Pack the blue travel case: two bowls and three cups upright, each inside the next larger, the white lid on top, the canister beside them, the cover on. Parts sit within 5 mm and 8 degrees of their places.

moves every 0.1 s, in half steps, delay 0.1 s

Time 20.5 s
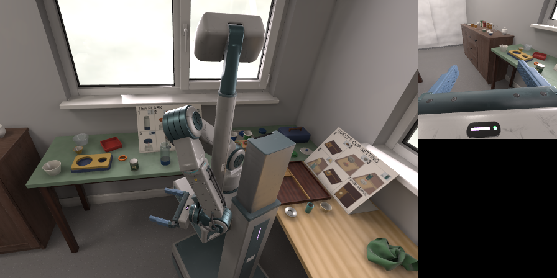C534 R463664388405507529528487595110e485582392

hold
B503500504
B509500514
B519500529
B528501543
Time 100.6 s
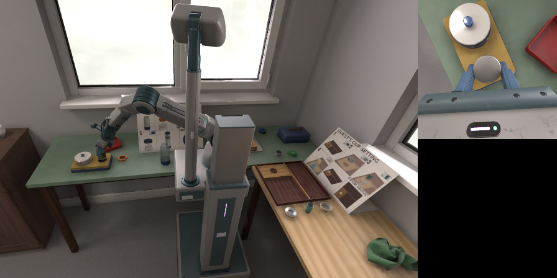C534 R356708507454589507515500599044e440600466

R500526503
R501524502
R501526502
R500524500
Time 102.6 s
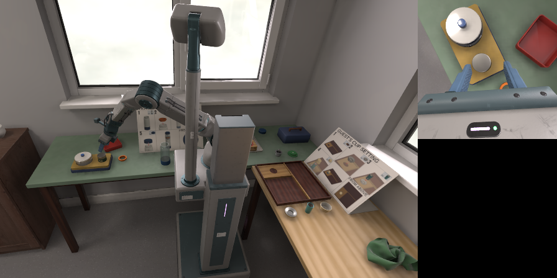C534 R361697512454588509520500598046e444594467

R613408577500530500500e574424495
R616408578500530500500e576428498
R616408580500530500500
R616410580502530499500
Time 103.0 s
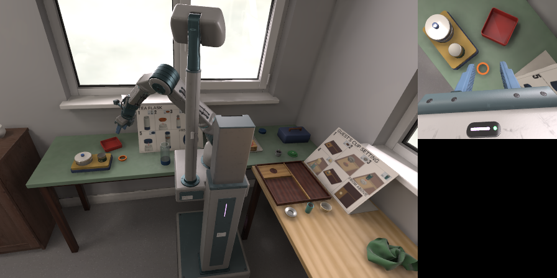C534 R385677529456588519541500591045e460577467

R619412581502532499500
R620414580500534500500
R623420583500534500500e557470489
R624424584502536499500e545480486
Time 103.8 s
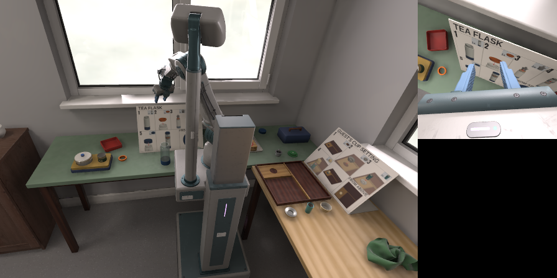C534 R438644564470587539580501559045e485561465

R643474590503548500500e482504523
R648486589503552500500e479504538
R652494581503554498500e475506546
R657496572503554498500e474506552
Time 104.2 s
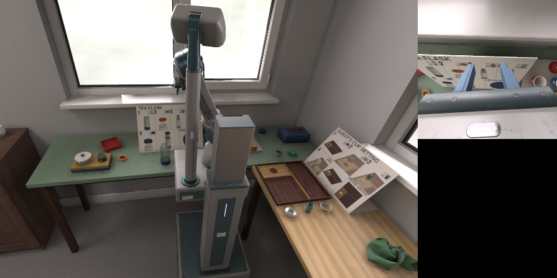C534 R468639583486587548596501527045e483561471

R662496558504554499500
R668498546503554498500
R670500529503554498500e483510560
R672500518502554499500e495506564
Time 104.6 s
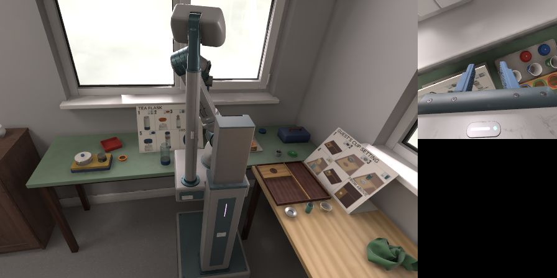C534 R503639595506586551599500488045e478563482

R672504508502550499500e503506570
R669512505503548498500e511504577
R665524506502544496500e527504585
R660532507500540497500
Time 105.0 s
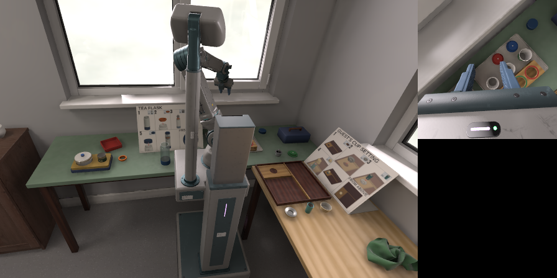C534 R539641597524585547589501454045e480563497

R654538509502536499500e534520607
R648542511503532498500e523538623
R650550512502532496500e538546627
R654556514500532497500e564546622
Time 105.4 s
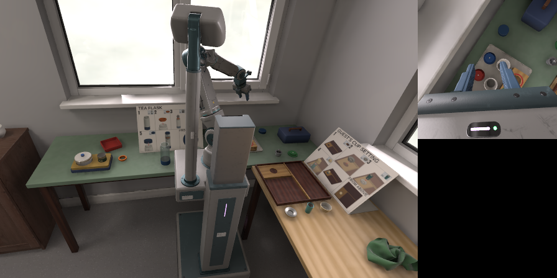C534 R571650599536585539574500433045e487567520

R658558513500530497500e582550616
R656560515500530497500
R655564516502530499500
R655566516502528499500
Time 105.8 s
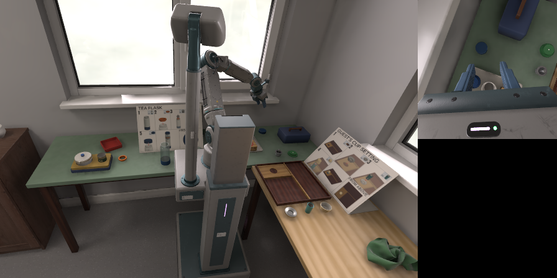C534 R604662603544585530556500417045e503578545

R655568516502528499500
R652570515502528496500
R650572517500526497500
R650572517502526499500
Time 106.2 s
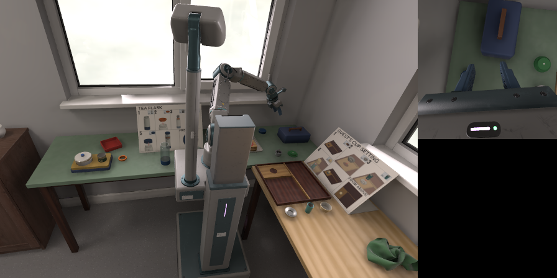C534 R637677606550584520538500407045e526598563

R639568515502524499500
R624562514500520497500
R596548510500516497500
R568536507502510499500
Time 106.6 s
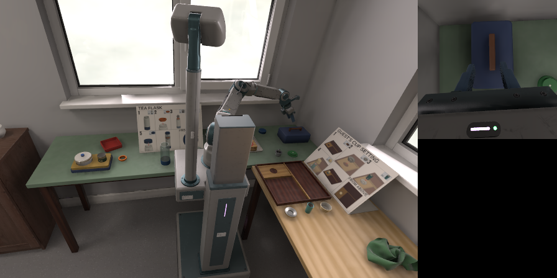C534 R665690609553584511522499402045e551623569

R535520503502506499500
hold
R501502502
hold
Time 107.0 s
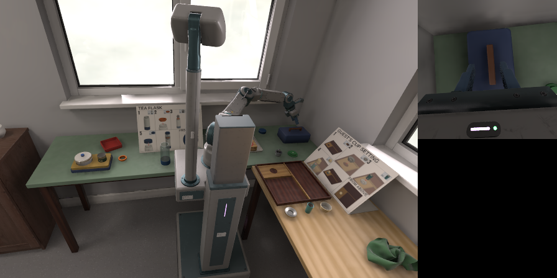C534 R671693610554584509517500402045e561632567

hold
hold
R511520494
R521542492
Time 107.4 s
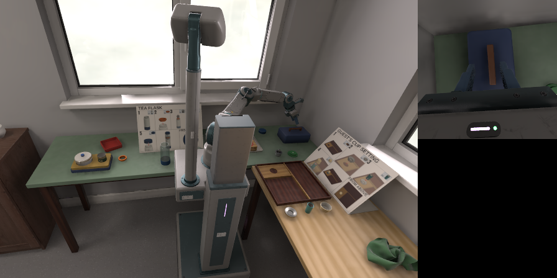C534 R672694610554583510518500402045e561632567

R520558493
R512558496
R506548498
R504534499
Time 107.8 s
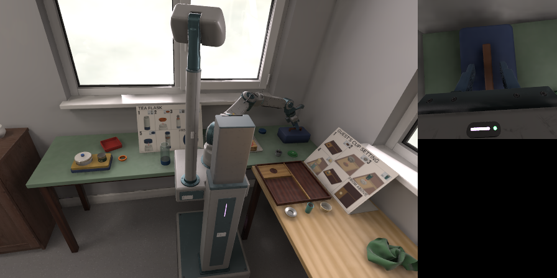C534 R675706609554583510517500402045e566638566

R501516502
R500506500
hold
hold
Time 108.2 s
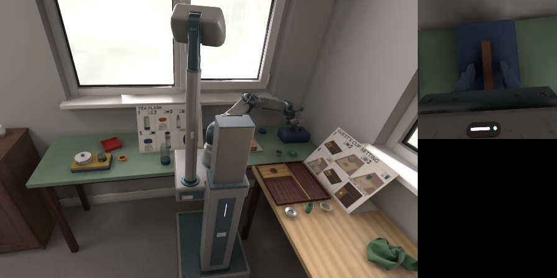C534 R676709609554583510518500402045e566641566

R500498500500500500462
hold
hold
hold
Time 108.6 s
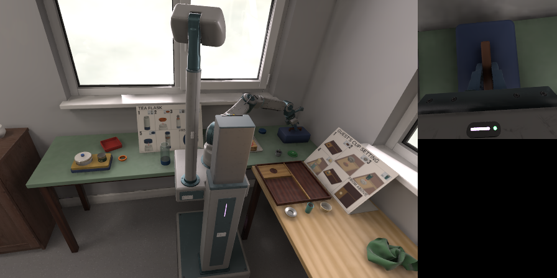C534 R676709609554583510518500402015e566641566

R500496500
R500474500
R498444497500498500500
R483414488499492498500
R466392478500486497500
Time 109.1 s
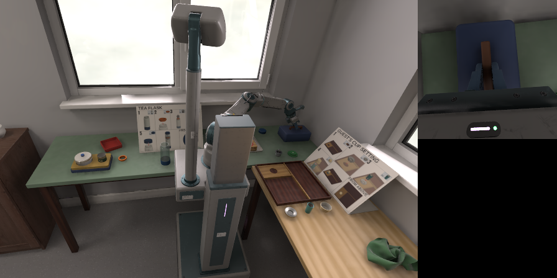C534 R676703608554583510518500402015e566638566

R457380473500482497500
R453376468500480497500
R450380470502478499500
R441380475502476499500
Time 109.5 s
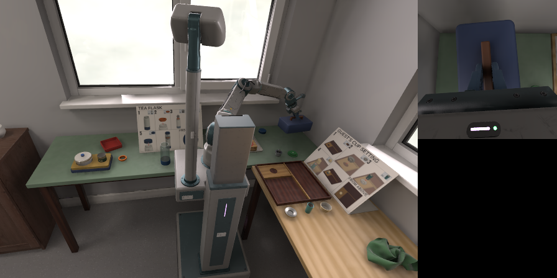C534 R668679603554582517531500405015e554615565

R430386483500472497500
R418392492500468497500
R407400500502462499500
R398408504502458499500
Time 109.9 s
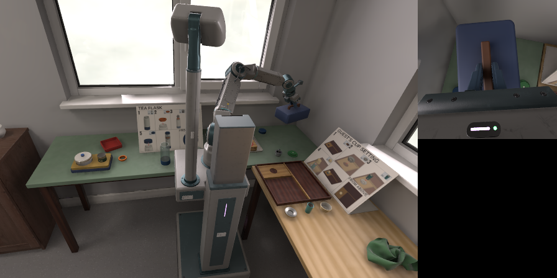C534 R653655599551581529550500413015e540591556

R390416513502456499500e441412419
R384422520502456499500e446422415
R382430524502454499500
R381436525502454499500
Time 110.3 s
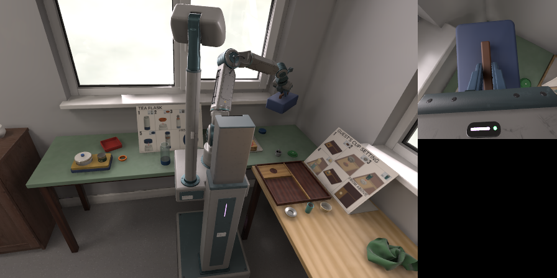C534 R630636601541580545574500433015e528572539

R379440526500454500500
R376444526501454502500
R375448524503452500500
R374452522503452500500
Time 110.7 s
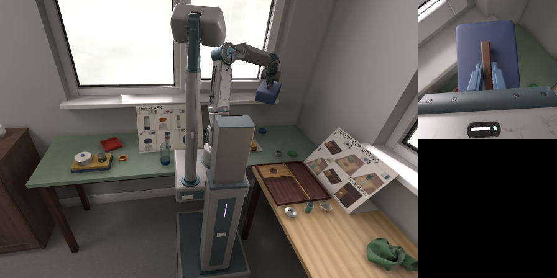C534 R604624606524579556592500462015e520561522

R370458518503454500500
R368466514501454502500
R366470509501452502500
R365476504501452502500
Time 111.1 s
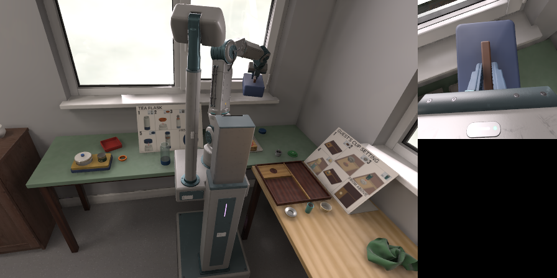C534 R576615610503578563600500496015e519555506

R360484498501454502500
R358492492500454500500
R359500486500454500500
R363508481498456501500
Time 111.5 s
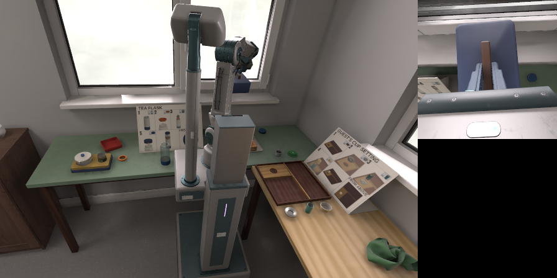C534 R546611609481578560595500530015e523553494

R375512477498462501500
R390516478500466500500
R420514480501476502500
R450510487500484503500
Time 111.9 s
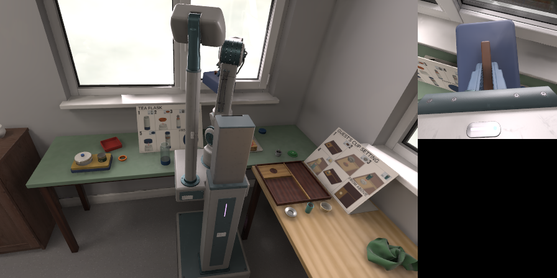C534 R519614604465578552583500556015e525553488

R478504494
R492500499500498500500
hold
hold
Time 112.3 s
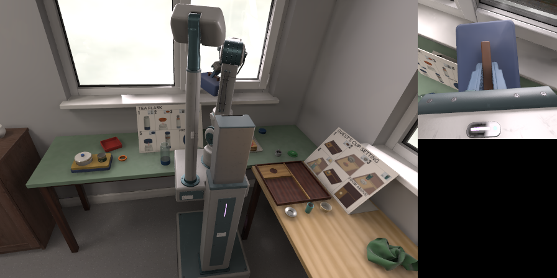C534 R512616602461578549578501562015e526553488

R503500500
hold
R489502496500496500500
R466506491500490500500
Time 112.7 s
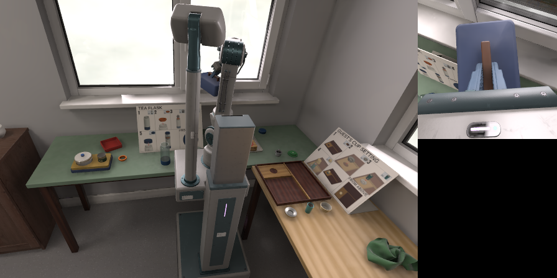C534 R512616602461578549578500562015e526553488

R434514482500482500500
R404520472500472500500
R382524464500466500500
R373522458499464498500
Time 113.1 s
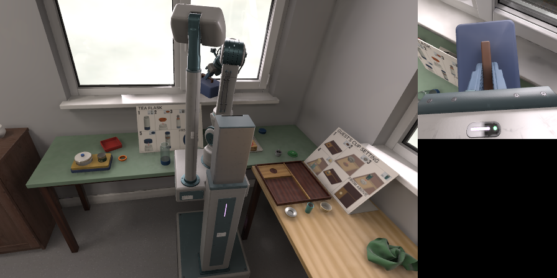C534 R499619598455578543569500572015e525553487

R372520454499464498500
R373516451498464501500
R373510448498466501500
R373504445500466500500
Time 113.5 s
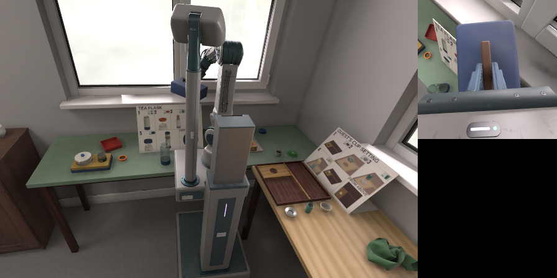C534 R472623588446579529548500588015e522553489

R377500440500468500500
R382496434500472500500
R387502427500474500500
R394514420500478500500
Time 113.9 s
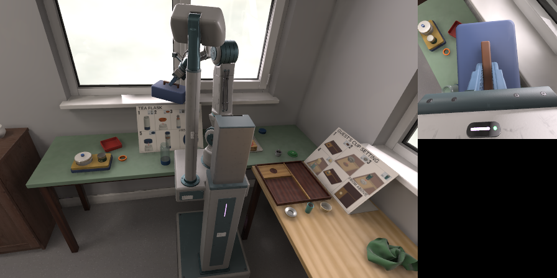C534 R445624575441579516526500597015e517553490

R400528415499480498500
R407538410499482498500
R411546409500486500500
R414552410500486500500
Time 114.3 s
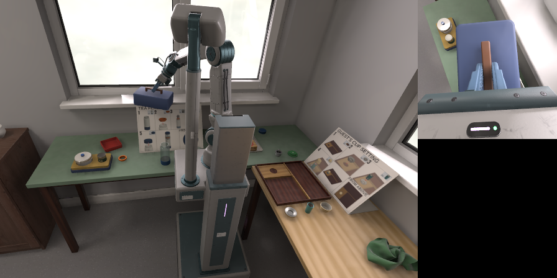C534 R423629557440580506511500599015e513553490

R417554410499486498500e453506498
R420556410499488498500
R421558409500488497500
R425560411500490497500
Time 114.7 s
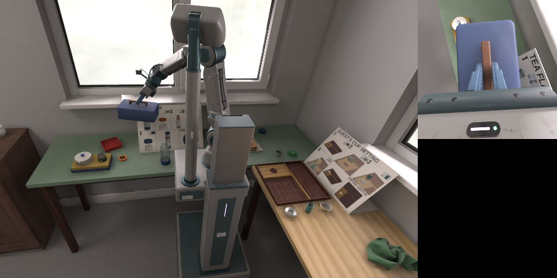C534 R405641537441581500501501600015e503554490

R422562411499490498500
R424564409502490499500
R427564410502490499500
R427566410499490498500
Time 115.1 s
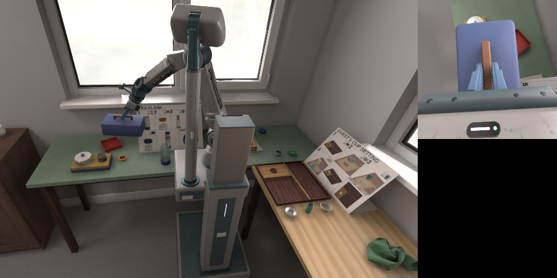C534 R388655517443582496493500600015e489558489

R428566411499490498500
R428568411502490499500
R431564412502492499500
R436560418499492498500
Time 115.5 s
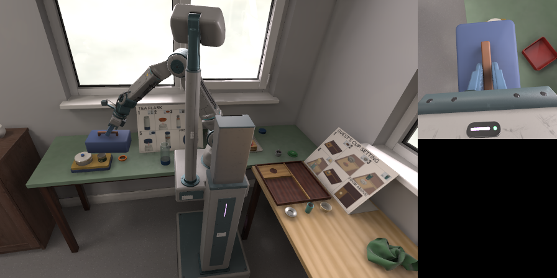C534 R373670497445583492486500599015e472566486

R447550433500492500500
R462536453
R477518472500498500500
R491506492
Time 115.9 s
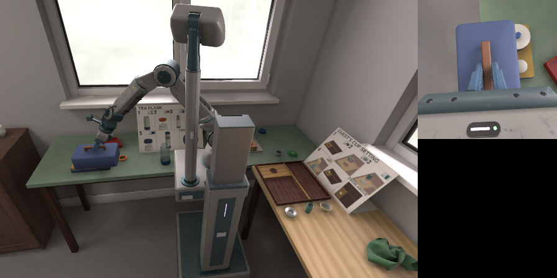C534 R362682482446583489481500598015e460575480

hold
hold
hold
hold
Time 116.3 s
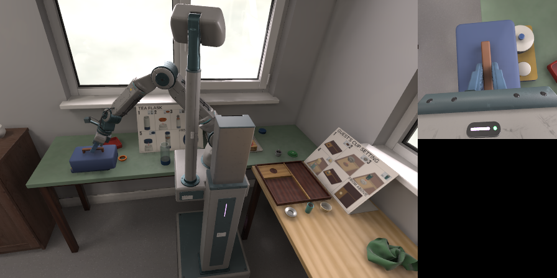C534 R360683481446583489481501598015e458576480

R486498518
R467498540
R450502560
R440502573
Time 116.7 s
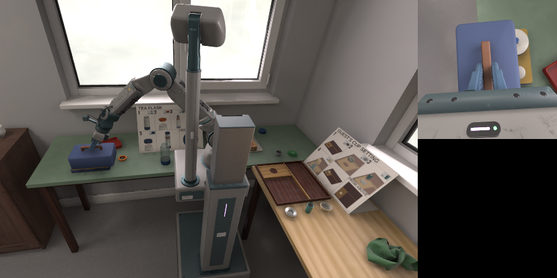C534 R356683486446584489480501598015e456578481

R437504580500500500500
R439512576499500498500
R455534557496500498500
R472552536495500496500
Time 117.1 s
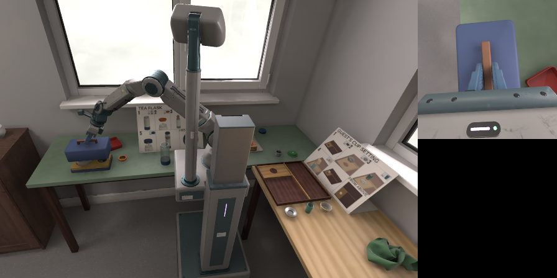C534 R342685502448584488480502598015e447588487

R486554518494500495500
R494546505495500496500
R498530501
R503518500
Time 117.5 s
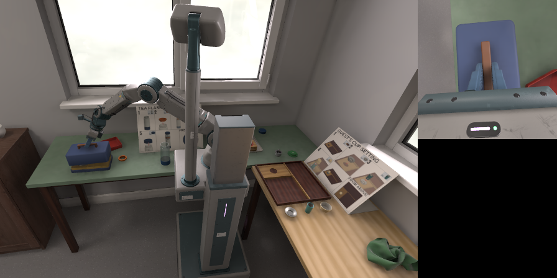C534 R339696506450585484480506598015e440599492

R506508498500500500500
R508508494
R508512491504500505500
R510518490509498508500
